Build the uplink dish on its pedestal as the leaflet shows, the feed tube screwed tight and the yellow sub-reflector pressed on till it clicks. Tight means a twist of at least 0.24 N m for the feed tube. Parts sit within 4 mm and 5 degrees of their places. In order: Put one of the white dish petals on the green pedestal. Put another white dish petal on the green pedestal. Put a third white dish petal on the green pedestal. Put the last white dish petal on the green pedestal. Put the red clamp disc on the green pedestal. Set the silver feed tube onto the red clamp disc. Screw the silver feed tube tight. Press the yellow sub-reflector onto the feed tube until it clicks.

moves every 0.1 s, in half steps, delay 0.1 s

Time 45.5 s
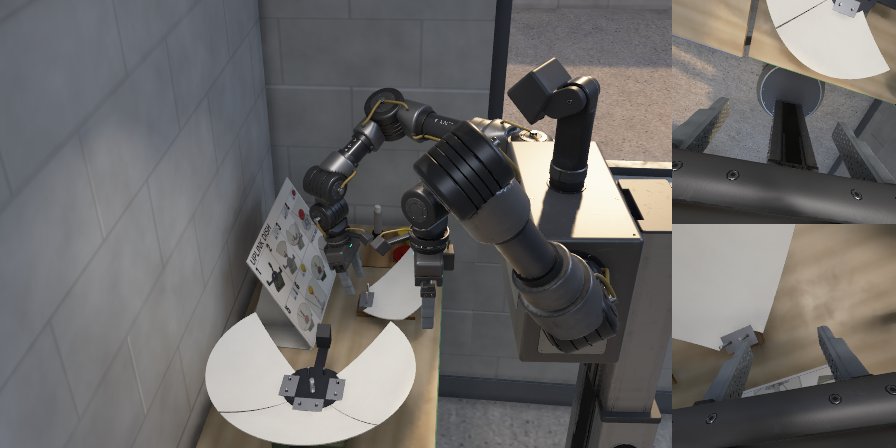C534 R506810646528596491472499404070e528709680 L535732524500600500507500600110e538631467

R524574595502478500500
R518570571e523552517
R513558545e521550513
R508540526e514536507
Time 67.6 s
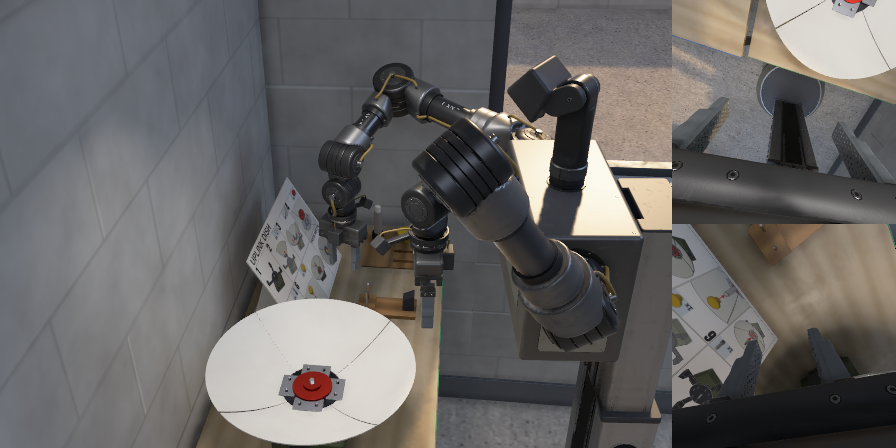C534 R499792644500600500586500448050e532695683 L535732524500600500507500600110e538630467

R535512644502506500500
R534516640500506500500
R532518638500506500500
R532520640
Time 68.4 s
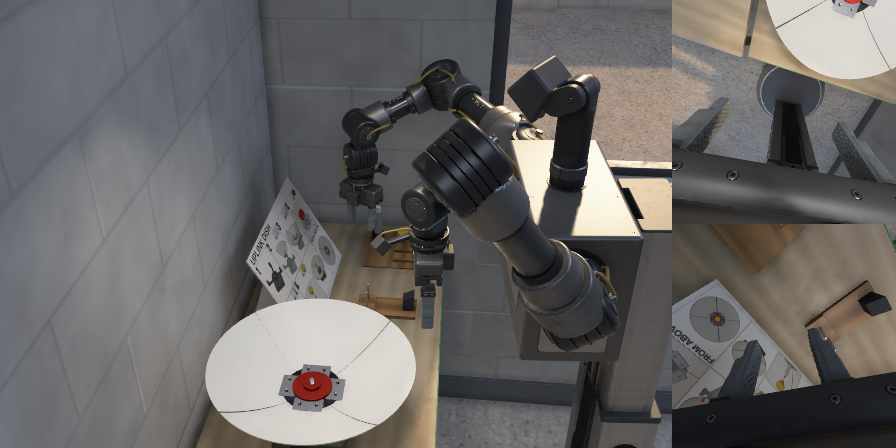C534 R512799698500600500582500442050e564702705 L535732524500600500507500600110e538630467

R534526640e527526508
R532530638502502500500
R530532634
R530536628502502500500
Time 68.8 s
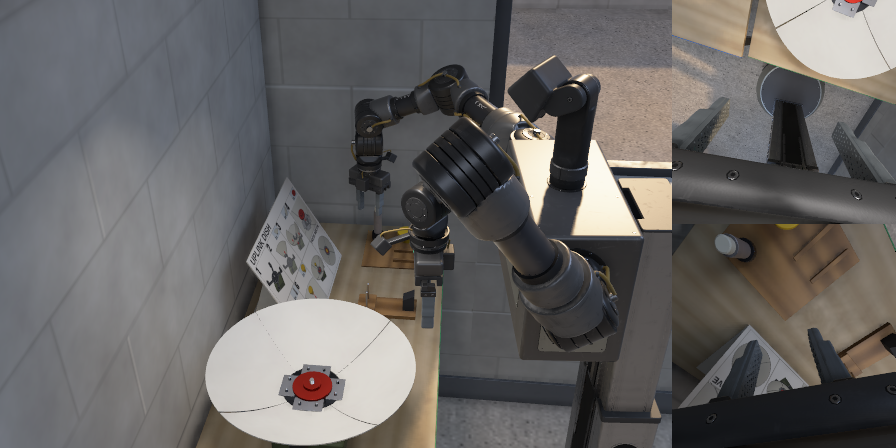C534 R518804725500600499581500441050e570706707 L535732524500600500507500600110e538630467

R525536611502508500500
R519534591502512500500
R512530563502504502500
R506524540502492502500
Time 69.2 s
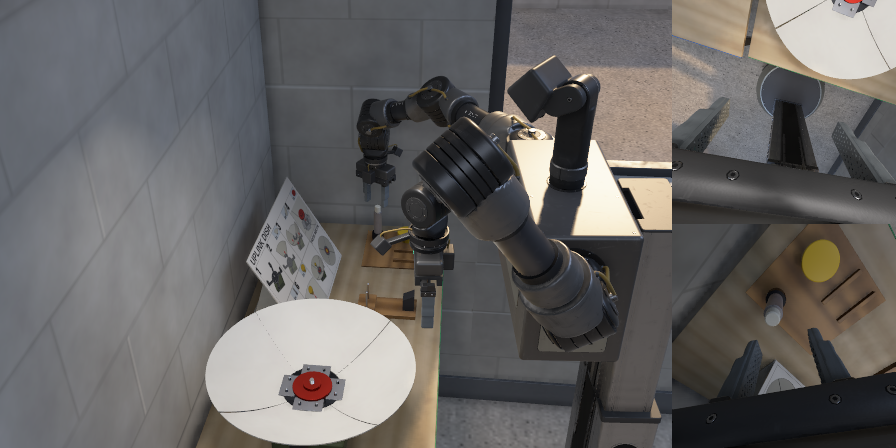C534 R523811745500600500578499437050e563713704 L535732525500600500507500600110e538630467

R501514520
R500504508502494500500
hold
hold
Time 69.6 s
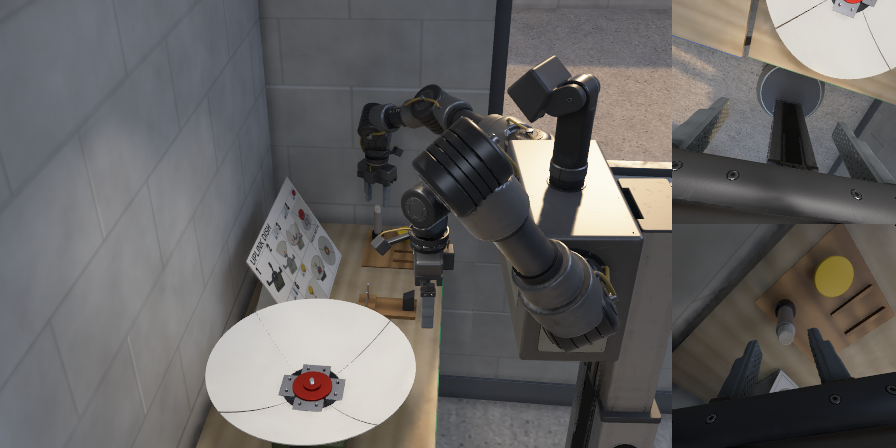C534 R524813749500600500580500441050e559717702 L535732524500600500507500600110e538630467

hold
R500516498
R502532496498500500500
R502552496
R502562498
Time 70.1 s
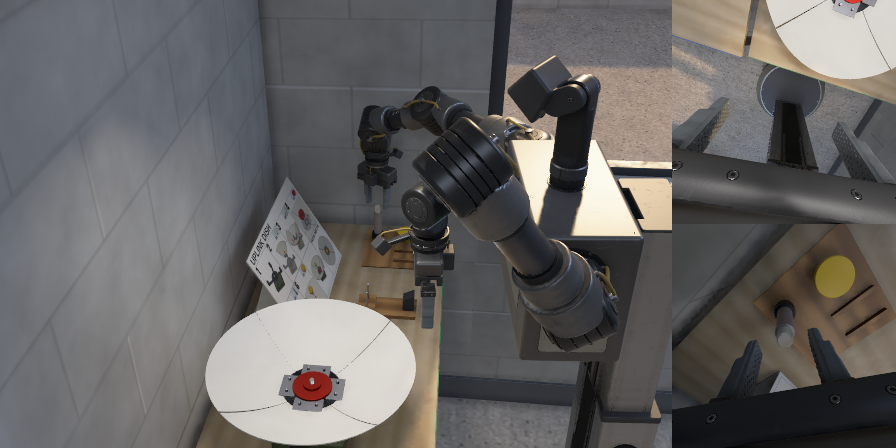C534 R524816749500600500581500441050e559719702 L535732524500600500507500600110e538630467

R502564498
R502556500
R500540500
R500526500
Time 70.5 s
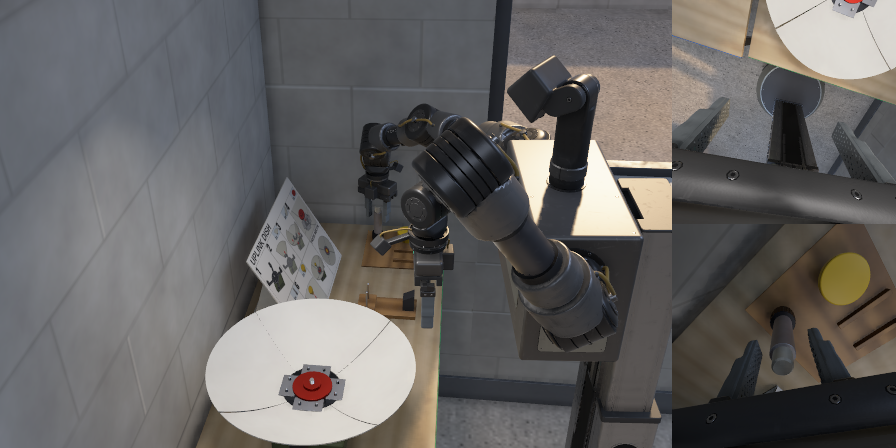C534 R524827748500600499581500441050e555729698 L535732524500600500507500600110e538630467

R500512500
hold
hold
R500500500500500500460
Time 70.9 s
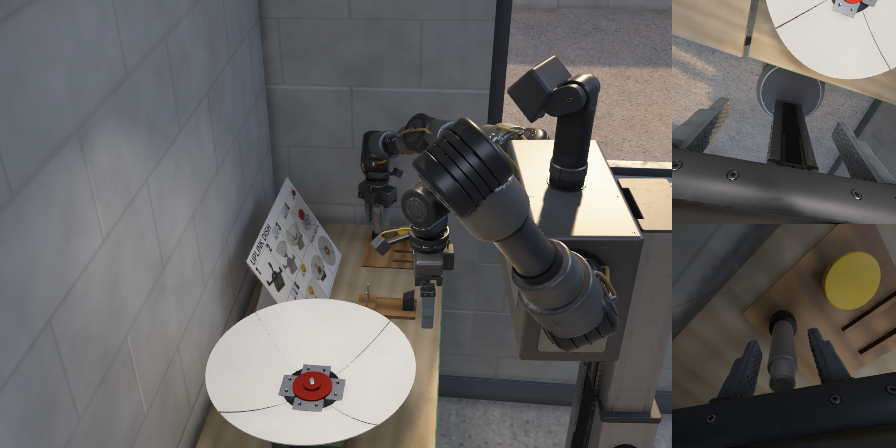C534 R524831748500600500581500441050e554733696 L535732524500600500507500600110e538630467

R500500500500500500460
R500500500500500500460
R500498500500500500463
hold
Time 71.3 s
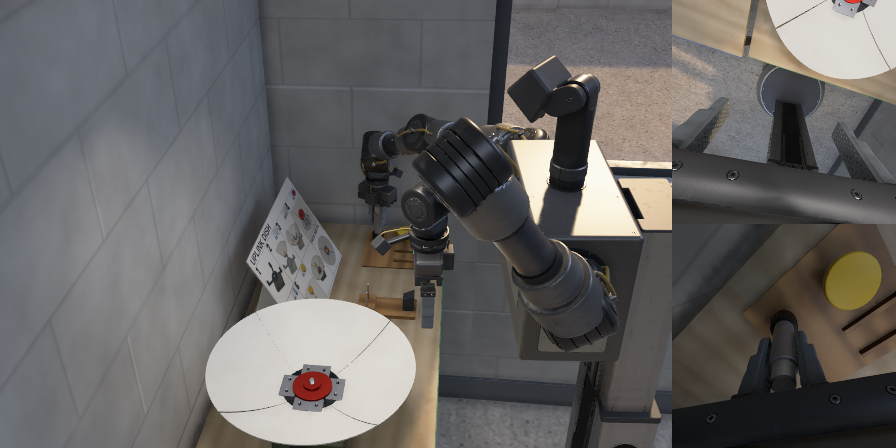C534 R524831748500600500581500441024e554733696 L535732524500600500507500600110e538630467

hold
hold
R500488500
R500476500
R500458500
